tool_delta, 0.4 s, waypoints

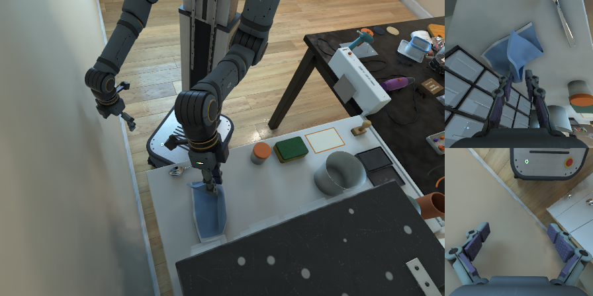R -298 796 515, 0 100 0, 91 0 -42, 106. L 54 565 202, 25 91 -32, 33 23 92, 25. Camera 1450, 11 87 47, 99 -13 0

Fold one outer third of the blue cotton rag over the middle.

R500500500500500500501 L496507504522503471500
